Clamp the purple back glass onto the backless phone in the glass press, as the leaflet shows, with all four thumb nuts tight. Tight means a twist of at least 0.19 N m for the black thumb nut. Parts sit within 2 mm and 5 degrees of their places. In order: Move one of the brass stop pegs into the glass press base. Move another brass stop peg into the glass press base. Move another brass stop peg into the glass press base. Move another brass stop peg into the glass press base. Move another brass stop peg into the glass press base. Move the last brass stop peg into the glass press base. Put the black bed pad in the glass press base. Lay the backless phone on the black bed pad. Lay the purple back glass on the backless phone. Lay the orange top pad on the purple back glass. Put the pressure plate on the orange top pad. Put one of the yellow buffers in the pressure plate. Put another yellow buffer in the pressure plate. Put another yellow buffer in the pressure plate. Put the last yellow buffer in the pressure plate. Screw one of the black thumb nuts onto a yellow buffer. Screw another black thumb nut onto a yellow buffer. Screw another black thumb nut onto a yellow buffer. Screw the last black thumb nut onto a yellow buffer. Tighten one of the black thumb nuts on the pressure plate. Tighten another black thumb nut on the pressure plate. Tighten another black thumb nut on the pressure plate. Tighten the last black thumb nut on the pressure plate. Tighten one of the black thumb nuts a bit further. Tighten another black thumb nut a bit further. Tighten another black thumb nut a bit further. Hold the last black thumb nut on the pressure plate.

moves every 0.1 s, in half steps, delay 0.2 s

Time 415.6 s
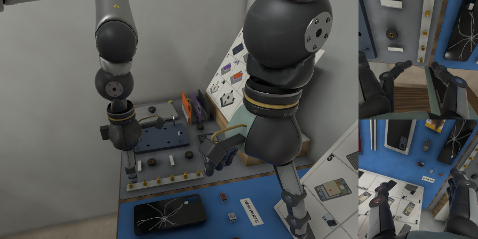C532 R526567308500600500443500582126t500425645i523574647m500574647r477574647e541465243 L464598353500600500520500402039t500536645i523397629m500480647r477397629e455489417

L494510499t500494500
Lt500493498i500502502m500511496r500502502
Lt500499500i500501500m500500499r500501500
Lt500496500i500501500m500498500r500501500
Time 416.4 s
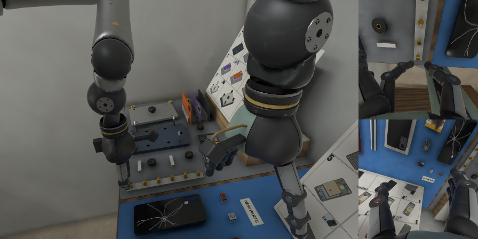C532 R526567308500600500443500582126t500425645i523574647m500574647r477574647e541465243 L461603351500600500518500402021t500522645i523399630m500484646r477399630e457495414

Li500498498r500498498
hold
hold
L502508502
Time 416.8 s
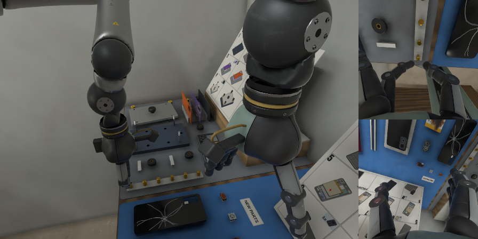C532 R526567308500600500443500582126t500425645i523574647m500574647r477574647e541465243 L461603351500600500518500402018t500520644i523398630m500483646r477398630e457495414

L505516503t500499500
L503518503
L498518502m500502500
L496514501500502498500m500502499
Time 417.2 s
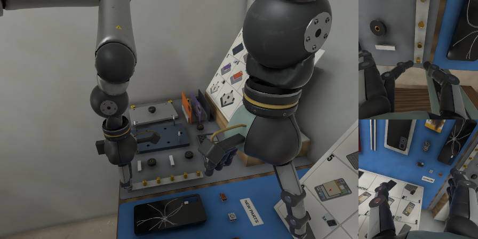C532 R526567308500600500443500582126t500425645i523574647m500574647r477574647e541465243 L462606351500600500518500402020t500520645i523402633m500482647r477402633e457497414

L496508501t500496499i500497497m500508498r500497497
L498502500500500500500t500498500i500496496m500503500r500496496
L498500500t500496501m500503501
Lt500497501m500503501
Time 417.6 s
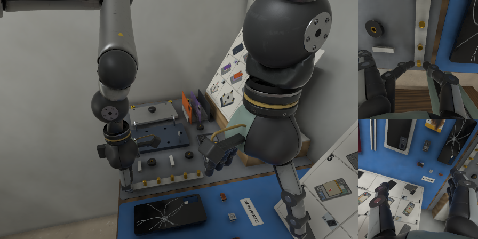C532 R526567308500600500443500582126t500425645i523574647m500574647r477574647e541465243 L462609352500600500517500402014t500518644i523402633m500486646r477402633e457499414

Lt500496500m500504500
Lt500495500m500505500
Lt500495500m500505500
Lt500496498m500506497
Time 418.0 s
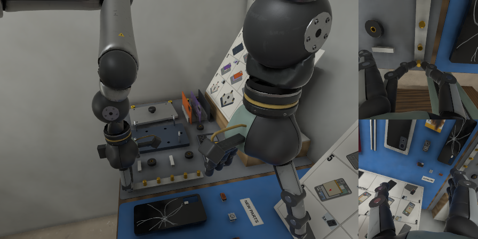C532 R526567308500600500443500582126t500425645i523574647m500574647r477574647e541465243 L462609351500600500518500402008t500515645i523403634m500489647r477403634e457499414

Lt500493496i500498499m500513493r500498499
Lt500489494i500502502m500518490r500502502
Li500505504r500505504
Li500507505m500517492r500507505
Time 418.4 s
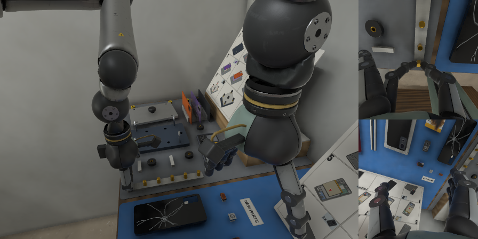C532 R526567308500600500443500582126t500425645i523574647m500574647r477574647e541465243 L462609351500600500518500402005t500513645i523402633m500490646r477402633e457499414

Li500506504r500506504
L498496500i500504503r500504503
L498492502i500505503r500505503
L496490501i500506503r500506503
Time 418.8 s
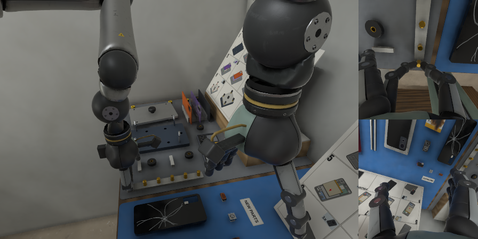C532 R526567308500600500443500582126t500425645i523574647m500574647r477574647e541465243 L462609351500600500518500402004t500513644i523409639m500491646r477409639e457499414

L496490501i500503502r500503502
L498486502i500504502r500504502
L497478505500498500500i500505502r500505502
L494452517500490500500i500503502r500503502
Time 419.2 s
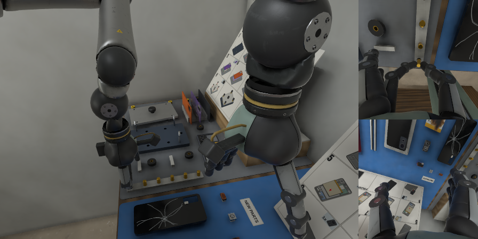C532 R526567308500600500443500582126t500425645i523574647m500574647r477574647e541465243 L462607352500600500518500402004t500513644i523413641m500491646r477413641e457498415

L490428535500478500500i500503501r500503501
L487436561500462500500i500504502r500504502
L481460584500448500500i500502501r500502501
L479480602500438500500i500502501r500502501
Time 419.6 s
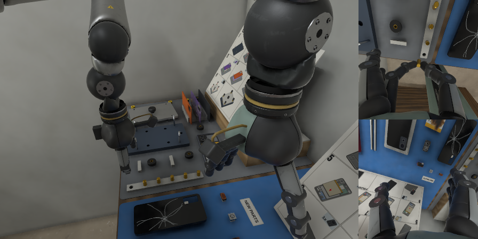C532 R526567308500600500443500582126t500425645i523574647m500574647r477574647e541465243 L461595357500600500530500404004t500513644i523418644m500491646r477418644e452490419

L478494610500430500500
L476500616500426500500e369494557
L475508611500430500500t500491497m500514494e378496541
L479534596502442500500t500493498i500501500m500513495r500501500
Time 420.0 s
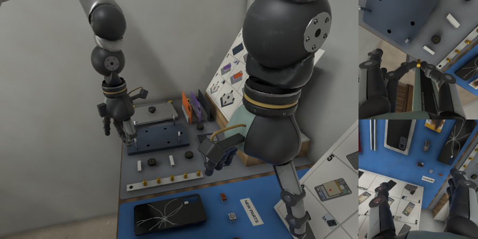C532 R526567308500600500443500582126t500425645i523574647m500574647r477574647e541465243 L457592380500600500571500430004t500513644i523420645m500491646r477420645e429485435

R498498498 L485558577502454500500t500496499m500507497e435548516
L492552543500472500500m500508497e461550510
L496534520t500494498m500510496e483532502
L499514504502498500500t500495498m500509497e500518500
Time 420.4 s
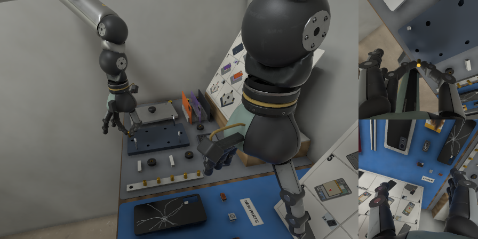C532 R525567308500600500443500582126t500425645i523574647m500574647r477574647e541464243 L453599398500600500592500461005t500513645i523422645m500491646r477422645e407489441

L500502498e506506501
Li500499500r500499500e506500499
Lm500509496
L500498498500500498500
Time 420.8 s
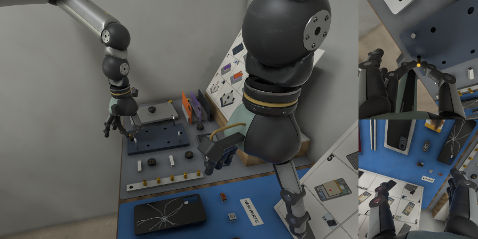C532 R525567308500600500443500582126t500425645i523574647m500574647r477574647e541464243 L453604400500600500594500466005t500513645i523422645m500490647r477422645e405494442

L498500498
Li500499499m500508496r500499499
hold
Li500498499r500498499
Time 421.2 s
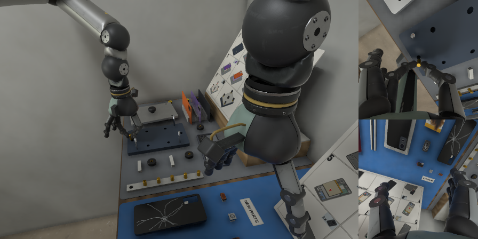C532 R525567308500600500443500582126t500425645i523574647m500574647r477574647e541464243 L453603400500600500594500466005t500514645i523421645m500491647r477421645e405494442

L498496498i500498499m500508497r500498499
hold
hold
hold
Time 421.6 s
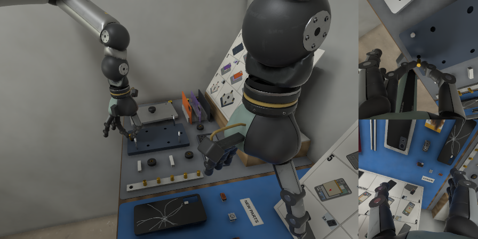C532 R525567308500600500443500582126t500425645i523574647m500574647r477574647e541464243 L453603400500600500594500466005t500514645i523419644m500490646r477419644e405494442

L498500502
L499502506
L499502506
L499502504
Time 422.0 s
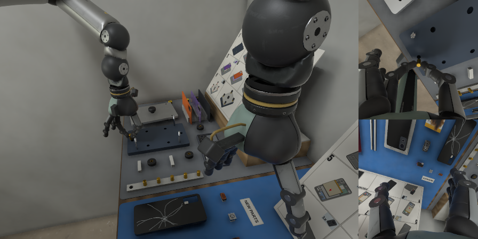C532 R525567308500600500443500582126t500425645i523574647m500574647r477574647e541464243 L453603400500600500594500466005t500513645i523418643m500490646r477418643e405494442

L500504502
L498504500
L498504500
L498504500
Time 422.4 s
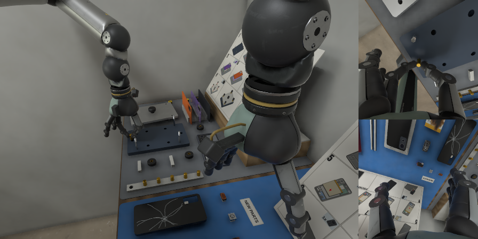C532 R525567308500600500443500582126t500425645i523574647m500574647r477574647e541464243 L453604402500600500594500466005t500513645i523418643m500490646r477418643e404494442

L498504500
L498504498
L500504498
L498498500m500509496
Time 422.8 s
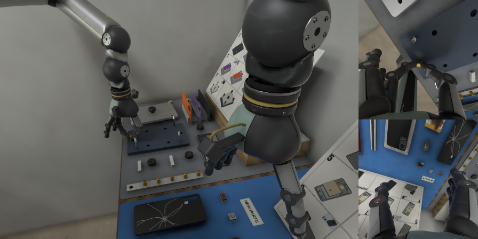C532 R525567308500600500443500582126t500425645i523574647m500574647r477574647e541464243 L453605402500600500594500466005t500513645i523418643m500490646r477418643e404495442

L498496500m500508496
hold
Lm500508497
hold
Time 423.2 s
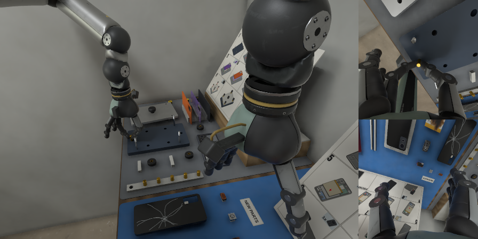C532 R525567308500600500443500582126t500425645i523574647m500574647r477574647e541464243 L453606402500600500594500466005t500513645i523418643m500490646r477418643e404495442

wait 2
L500500498
L502502498
L502502500
L500504500
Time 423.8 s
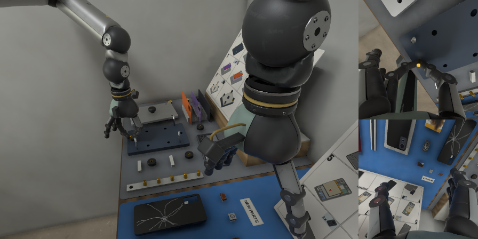C532 R525567308500600500443500582126t500425645i523574647m500574647r477574647e541464243 L453606402500600500594500466005t500513645i523418643m500490647r477418643e404495442

hold
hold
hold
Lt500498499m500504498
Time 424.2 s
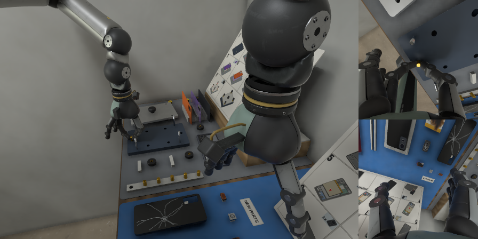C532 R525567308500600500443500582126t500425645i523574647m500574647r477574647e541464243 L453607402500600500594500466005t500513645i523418643m500490647r477418643e405496442

Lt500501500m500500501
Lm500499500
Lt500501500m500499500
Lt500501500m500499499
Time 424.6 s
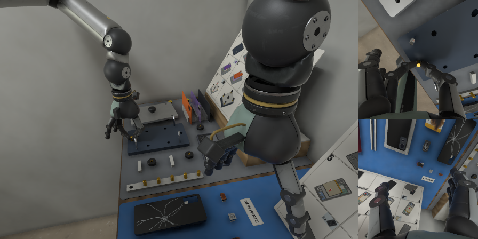C532 R525567308500600500443500582126t500425645i523574647m500574647r477574647e541464243 L453607402500600500594500466007t500514645i523418643m500489647r477418643e405496442

Lt500502500m500498500
Lt500505500i500497499m500494500r500497499
Lt500505500i500489493m500494500r500489493
Lt500503500i500487492r500487492
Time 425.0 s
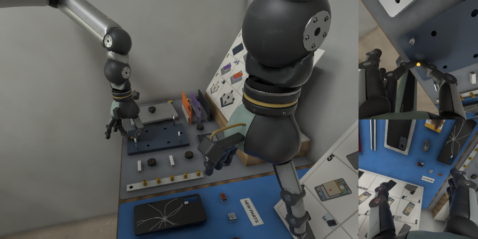C532 R525567308500600500443500582126t500425645i523574647m500574647r477574647e541464243 L453607402500600500594500466009t500515645i523418643m500488647r477418643e405496442

Li500487491r500487491
Li500489492r500489492
Li500492493r500492493
Li500494495r500494495
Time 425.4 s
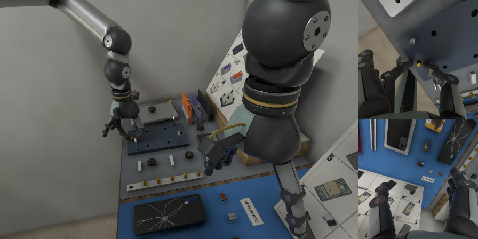C532 R525567308500600500443500582126t500425645i523574647m500574647r477574647e541464243 L453607402500600500594500466019t500519645i523405635m500482647r477405635e405496442

hold
L500496500
L500490500
L500474498t500501500
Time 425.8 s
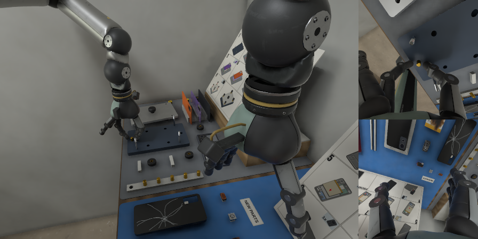C532 R525567308500600500443500582126t500425645i523574647m500574647r477574647e541464243 L453607402500600500594500466019t500519645i523398629m500482647r477398629e405496442

L498454498
L504444480500508500500
L515448452500524500500
L526464422500538502500
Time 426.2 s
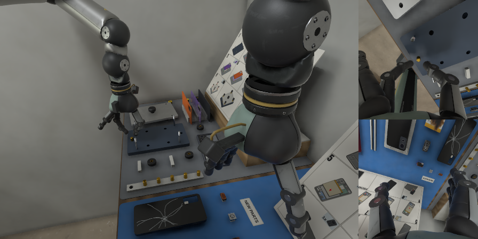C532 R525567308500600500443500582126t500425645i523574647m500574647r477574647e541464243 L454600402501600500594499465020t500520645i523398629m500482647r477398629e403493442

L537486400502550502500e621490470
Re500500502 L541498390500554500500e635498456
L541496388500556500500
L542496382500558500500
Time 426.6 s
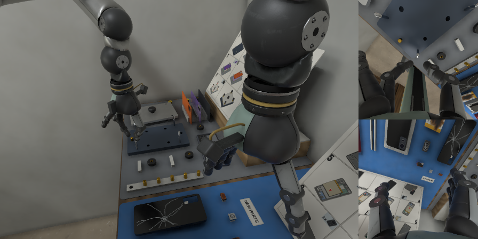C532 R525567308500600500443500582126t500425645i523574647m500574647r477574647e541465243 L459594387500600500582500442020t500520645i523398629m500482647r477398629e420489438

L536500385500556500500
L532514403498548500500
L523542431498534500500
L512550464498520500500
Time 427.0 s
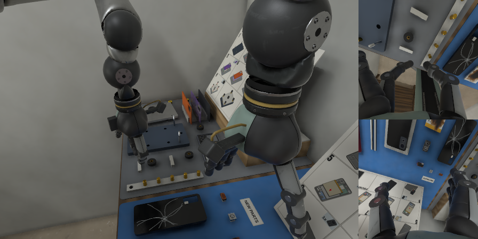C532 R526567308500600500443500582126t500425645i523574647m500574647r477574647e541464243 L469594359500600501546501411020t500520645i523398629m500482647r477398629e448490423

L500538490
L496522501500500498500
hold
hold
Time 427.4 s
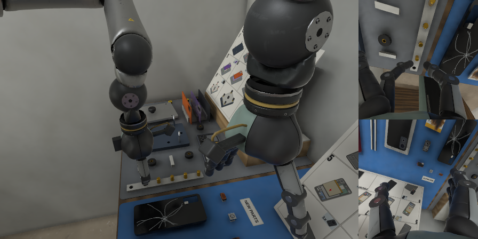C532 R526567308500600500443500582126t500425645i523574647m500574647r477574647e541464243 L472603352499600500534500406020t500520645i523398629m500482647r477398629e456498415

L498500502
L497508505
L496516507498500500500t500499500m500501500e492506507
L497518505
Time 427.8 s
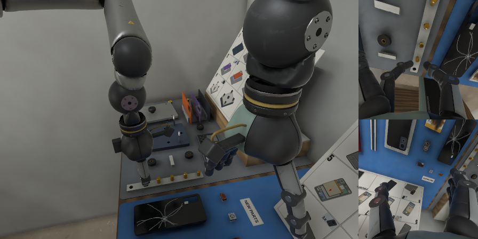C532 R526567308500600500443500582126t500425645i523574647m500574647r477574647e541464243 L472604352500600500535500406020t500520645i523398629m500482647r477398629e456499415

L495518503t500498500m500502500
L496514501t500498499m500503499
L498508500t500494498i500503503m500508497r500503503
L498502500t500497500i500499500m500503500r500499500
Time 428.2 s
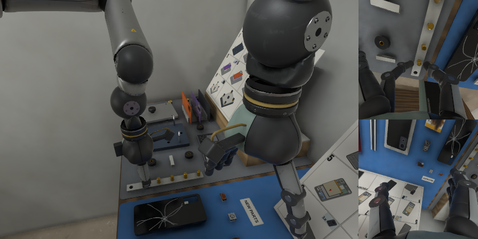C532 R526567308500600500443500582126t500425645i523574647m500574647r477574647e541464243 L471608353500600500535500406018t500519645i523398629m500483647r477398629e455501416

Lt500496501m500503501
Li500499499m500501502r500499499
Lt500496501m500504501
Lt500495500m500505500
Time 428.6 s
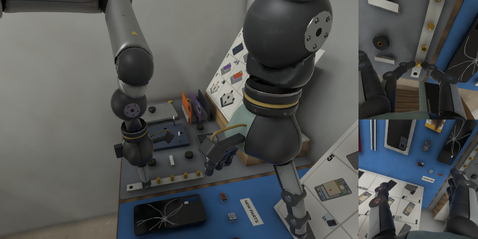C532 R526567308500600500443500582126t500425645i523574647m500574647r477574647e541464243 L471609353500600500535500406010t500515645i523398630m500487646r477398630e455502416

Lt500499500m500506500
Lt500496498i500499499m500507497r500499499
Lt500492496i500502501m500514493r500502502
L498498500t500487494i500505504m500519490r500505504
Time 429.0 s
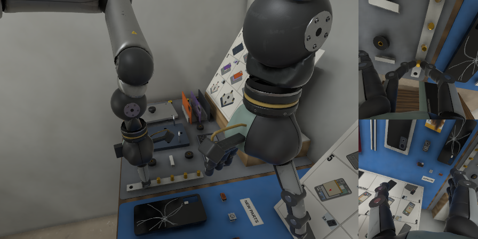C532 R526567308500600500443500582126t500425645i523574647m500574647r477574647e541464243 L471609353500600500535500406007t500514646i523399631m500489648r477399631e455501416

L498494500t500488495i500507506r500507506
L498492502t500488495i500506504r500508506
L496490501i500504503r500506505
L497484503i500503502r500506504
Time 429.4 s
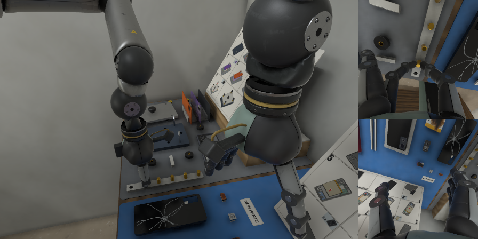C532 R526567308500600500443500582126t500425645i523574647m500574647r477574647e541464243 L471608353500600500535500406004t500512645i523407637m500490647r477404635e455501416

L497478512500494500500i500505503
L496472538500464500500i500503502m500519491
L494468566500432500500i500503502
L490466582500414500500i500503502
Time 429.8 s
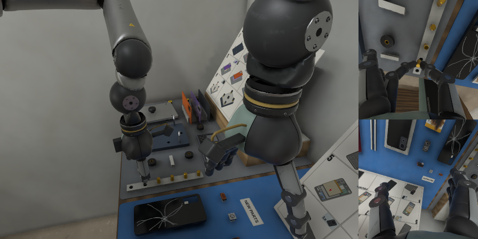C532 R526567308500600500443500582126t500425645i523574647m500574647r477574647e541464243 L471604356500600500540500408004t500512645i523412640m500490647r477414642e454499417

L490466590500408500500i500502501
L490476590500410500500e419478552
L488488590500410500500
L489496588502410500500i500501501
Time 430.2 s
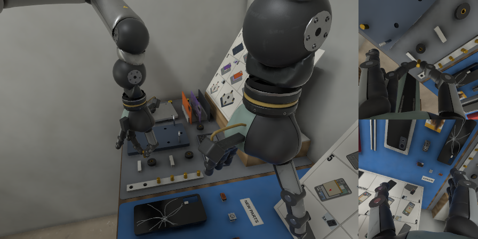C532 R525567308500600500443500582126t500425645i523574647m500574647r477574647e541464243 L470597374500600499587499451004t500512645i523415642m500490647r477416643e439494429

L491500586502410500500
L493506589502408500500
L491512588500410500500i500497498e439508517
L491518588500410500500e444510514
